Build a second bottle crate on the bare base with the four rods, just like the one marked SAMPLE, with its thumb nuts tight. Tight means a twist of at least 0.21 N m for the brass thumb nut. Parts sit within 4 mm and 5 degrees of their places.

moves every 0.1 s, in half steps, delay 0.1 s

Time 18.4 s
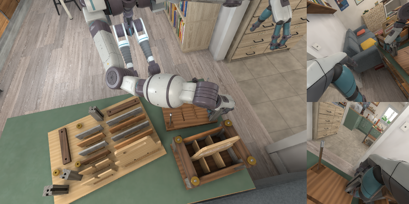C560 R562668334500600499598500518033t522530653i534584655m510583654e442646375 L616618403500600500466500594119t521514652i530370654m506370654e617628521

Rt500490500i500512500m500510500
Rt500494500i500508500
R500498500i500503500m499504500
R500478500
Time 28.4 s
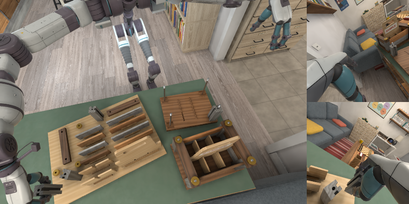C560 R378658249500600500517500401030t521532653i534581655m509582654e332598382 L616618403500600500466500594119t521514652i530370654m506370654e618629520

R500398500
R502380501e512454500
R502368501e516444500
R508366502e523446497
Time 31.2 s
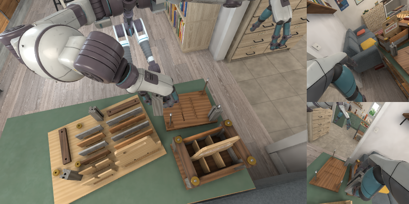C560 R494608318498600500600502501030t522532653i534582655m509582654e374581366 L616618403500600500466500594119t521514652i530370654m506370654e618629520

R545556526501486498500e528528488
R533560519503488499500e521528491
R518556513500492500500e511528493
R508548507e500526496
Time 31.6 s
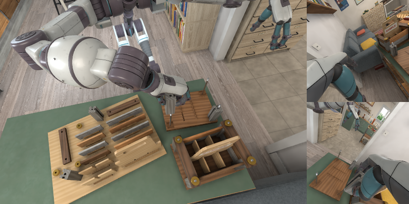C560 R504621324498600501599502513030t522532653i534582655m509582654e381586364 L616618403500600500466500594119t521514652i530370654m506370654e618629520

R503528502
hold
hold
hold
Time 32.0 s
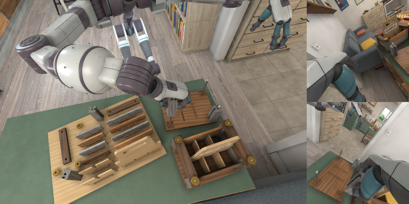C560 R505628324498600500599502515030t522532653i534582655m509582654e381590363 L616618403500600500466500594119t521514652i530370654m506370654e618629520

hold
R499500502501498498500
R498502503500498496500
R499508502
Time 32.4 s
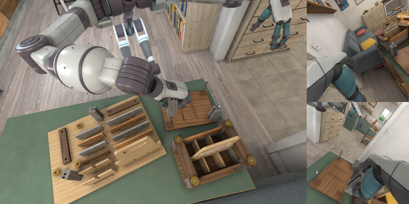C560 R505627325499600500599501516030t522532653i534582655m509582654e381590363 L616618403500600500466500594119t521514652i530370654m506370654e618629521

R500512500
R500514500
R500514500
R500514500
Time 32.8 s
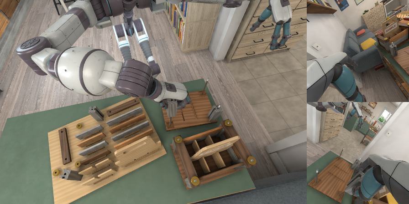C560 R505630325500600500599500515030t522532653i534582655m509582654e380592363 L616618403500600500466500594119t521514652i530370654m506370654e618629521

R500512500
hold
hold
hold
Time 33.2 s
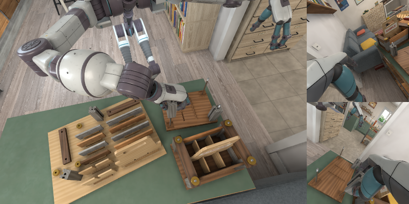C560 R505632325500600500599500515030t522532653i534582655m509582654e379593363 L616618403500600500466500594119t521514652i530370654m506370654e618629521

R499526502e498504499
R499554502
R500576500
R500586500e495540497
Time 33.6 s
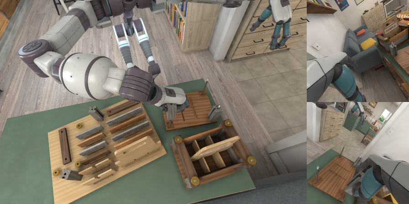C560 R505639325500600500599500515030t522532653i534582655m509582654e379595363 L616618403500600500466500594119t521514652i530370654m506370654e618629521

R500592500e494540499
R499588502e499540497
R499576502e498534499
R500560500500500500500
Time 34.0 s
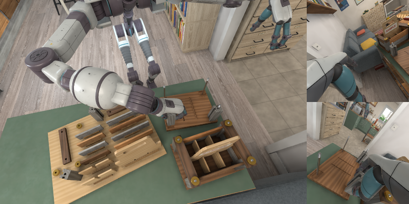C560 R505659325499600501599500516030t522532653i534582655m509582654e378604363 L616618403500600500466500594119t521514652i530370654m506370654e618629520

R502540501
R501524503502500497500
R501514503
R499510502
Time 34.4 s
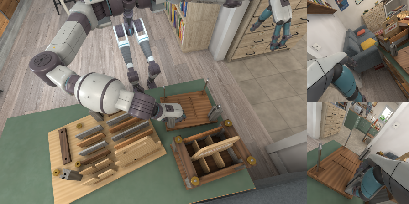C560 R505667325501600501599499515030t522532653i534582655m509582654e378610363 L616618403500600500466500594119t521514652i530370654m506370654e618629521

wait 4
R498502499
Rt503534489i497481494
R497502498
R496500495499500502500
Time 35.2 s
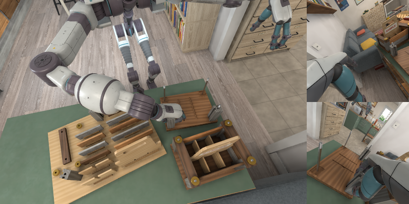C560 R505667325501600501599499516030t522532653i534582655m509582654e378610363 L616618403500600500466500594119t521514652i530370654m506370654e618629521

hold
R496500495499500502500
R496502495499500502500
R496502495497500501500
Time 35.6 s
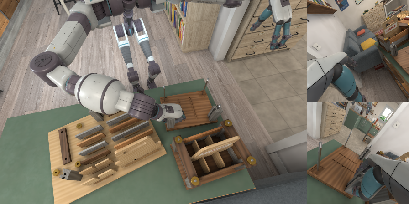C560 R505667325500600501599500516030t522532653i533582655m509582654e378610362 L616618404500600500466500594119t521514652i530370654m506370654e618629521

hold
R497504498500500500500
R500506500
R501508503
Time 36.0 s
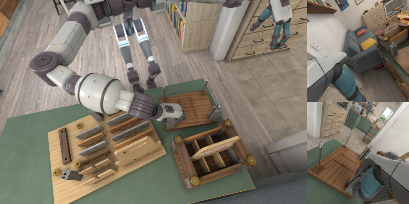C560 R505667325500600500599500516030t522532653i533582655m509582654e378610362 L616618404500600500466500594119t521514652i530370654m506370654e618629521

R501506503
hold
hold
Rt501517496i499490497m500492497
Rt501500500i500500501m500499500
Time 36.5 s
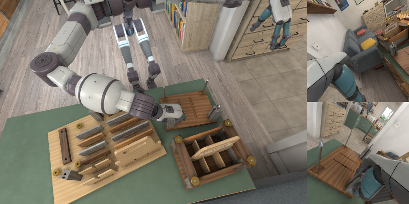C560 R505669325500600500599500516030t522532653i533582655m509582654e378611363 L616618403500600500466500594119t521514652i530370654m506370654e618629520

R500498500t500499500i500501500m500501500
Ri500501500
R500500500i500501499m500501499
Rt500500499m500501500
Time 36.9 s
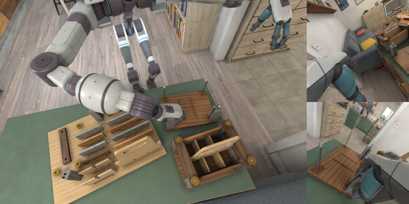C560 R505668325500600500599500516034t522529653i533584655m509584655e378610362 L616618403500600500466500594119t521514652i530370654m506370654e618629521

Rt500496500i500505500m500505500
Rt500492500i500510500m500509500
Rt500492500
Rt500496500i500505499
Rm500501500
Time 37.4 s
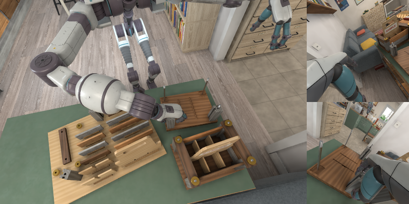C560 R505668325500600500599500516049t522523653i533593655m509592654e378610362 L616618403500600500466500594119t521514652i530370654m506370654e618629521

R500480500e497484501
R500452500e497470501
R500426500e500462500
R500410500m500501500e502458501
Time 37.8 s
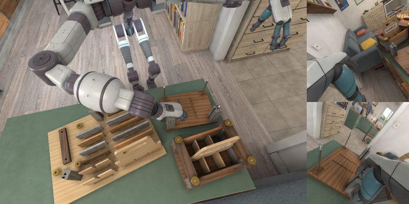C560 R505664325500600500599500516051t522522653i533594654m509593654e378607362 L616618403500600500466500594119t521514652i530370654m506370654e618629520

R500392500e506450501
R500378500e511444502
R485378503e493444508
R462386506500502500500t500499500i500501500e475446511
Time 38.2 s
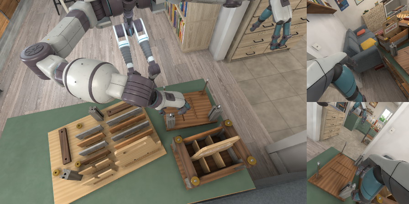C560 R505641325500600500599500516051t522522653i533594654m509594654e378597363 L616618403500600500466500594119t521514652i530370654m506370654e618629520

R427416511
R393456514502504501500
R374486515502504501500e385504535
R368508516502504501500m500501500e384510541
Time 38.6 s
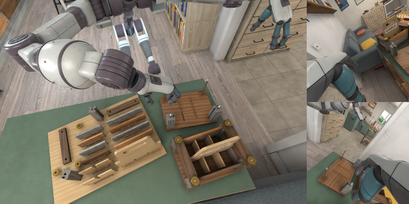C560 R490622328500600500599500514052t522522653i533595654m509594654e366590367 L616618403500600500466500594119t521514652i530370654m506370654e618629521

R372520518e388520546
R373526519502502501500e392524551
R377532517502504501500e395524557
R380536516502504501500e403526559
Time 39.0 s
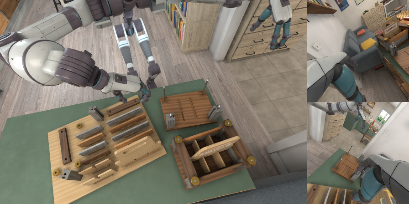C560 R463625331500600499599500512053t522521653i533595654m509595654e341593377 L616618403500600500466500594119t521514652i530370654m506370654e618629521

R387538515e412528560
R393542514502502501500e422528559
R400542514e428526560
R406544515502502501500e435522560
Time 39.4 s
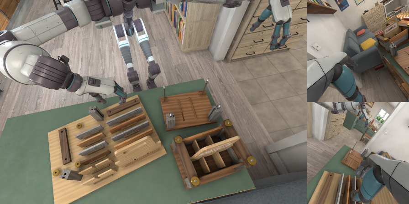C560 R438633335500600499600500509053t522521653i533595654m509595654e321599390 L616618403500600500466500594119t521514652i530370654m506370654e618629521

R412544512502502501500e445518556
R418546510502502501500
R424548511
R431546511501502503500
